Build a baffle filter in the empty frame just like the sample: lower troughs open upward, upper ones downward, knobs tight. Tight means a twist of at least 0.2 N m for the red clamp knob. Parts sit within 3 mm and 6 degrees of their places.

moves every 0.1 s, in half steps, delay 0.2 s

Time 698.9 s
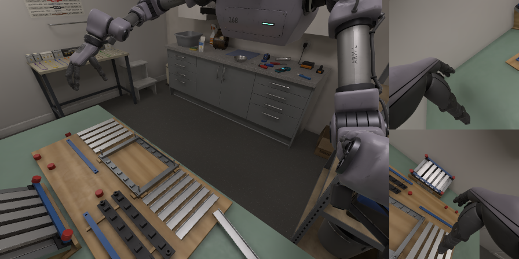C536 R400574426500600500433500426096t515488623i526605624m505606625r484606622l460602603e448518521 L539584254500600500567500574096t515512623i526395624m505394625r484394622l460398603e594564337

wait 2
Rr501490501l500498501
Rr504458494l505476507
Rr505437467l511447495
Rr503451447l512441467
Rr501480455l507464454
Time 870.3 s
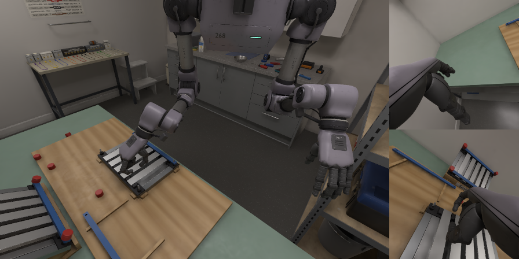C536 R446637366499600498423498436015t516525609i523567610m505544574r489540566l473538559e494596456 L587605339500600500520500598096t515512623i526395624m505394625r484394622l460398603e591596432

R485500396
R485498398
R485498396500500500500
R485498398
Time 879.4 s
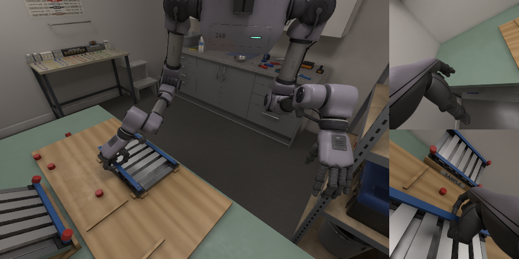C536 R424645381494600501420495441005t516531608i522557610m505545563r488543556l472540551e473592473 L587605338500600500520500598096t515512623i526395624m505394625r484394622l460398603e591596432

R500506500
R500506500498500498500
R500504500
R500502502498500498500
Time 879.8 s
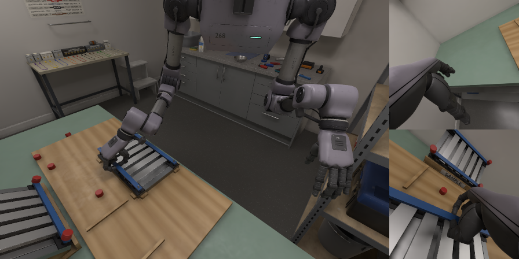C536 R424646381495600500420496441005t516531608i522557610m505545563r488543556l472540551e472592473 L587605338500600500520500598096t515512623i526395624m505394625r484394622l460398603e591596432

R500502502
R498502500
hold
R500500500
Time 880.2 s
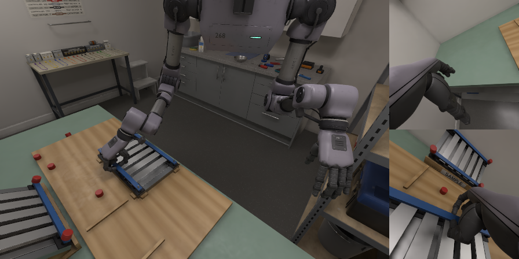C536 R424647381496600499420496441005t516531608i522557610m505545563r488543556l472540551e471592474 L587605338500600500520500598096t515512623i526395624m505394625r484394622l460398603e591596432

R502502500498500498500
hold
R500504500
hold
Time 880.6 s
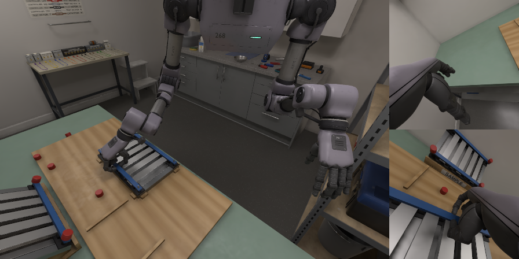C536 R424647381497600498420496440005t516531608i522557610m505545563r488543556l472540551e471592474 L587605338500600500520500598096t515512623i526395624m505394625r484394622l460398603e591596432

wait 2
R500500500502500500500
R500498500
R502498500
Ri499491494
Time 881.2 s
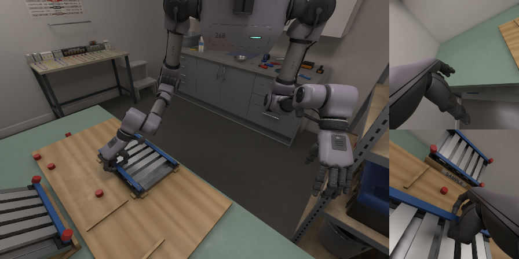C536 R424647381497600499420496440005t516531608i522557610m505545563r488543556l472540551e471592474 L587605338500600500520500598096t515512623i526395624m505394625r484394622l460398603e591596432

R500500500
R498500502
R496500502
R498502500498500498500
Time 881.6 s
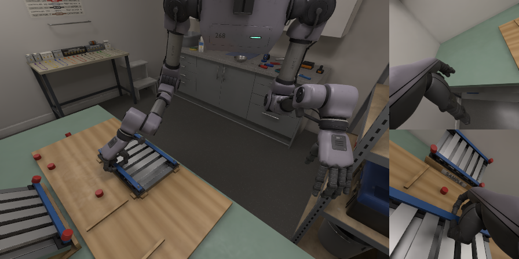C536 R424647381497600499420496440005t516531608i522557610m505545563r488543556l472540551e471592474 L587605338500600500520500598096t515512623i526395624m505394625r484394622l460398603e591596432

R500502498
R502500498
hold
R502500502500502500500
